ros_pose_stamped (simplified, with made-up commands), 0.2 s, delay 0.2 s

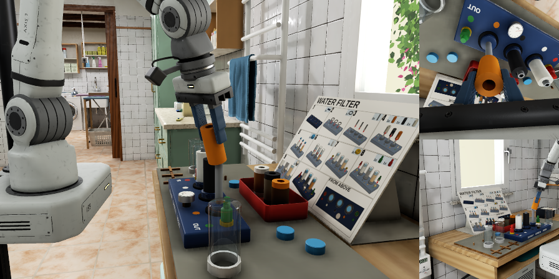R 454 -140 206, 22 19 -96, -64 76 0, 37. Base. Camera 422 -761 309, 4 98 -18, 100 -4 0
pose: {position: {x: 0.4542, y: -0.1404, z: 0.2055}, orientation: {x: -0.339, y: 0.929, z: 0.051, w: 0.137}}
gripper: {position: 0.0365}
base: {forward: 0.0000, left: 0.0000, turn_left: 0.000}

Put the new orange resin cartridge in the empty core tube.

pose: {position: {x: 0.4607, y: -0.1322, z: 0.1982}, orientation: {x: -0.340, y: 0.932, z: 0.043, w: 0.116}}
gripper: {position: 0.0256}
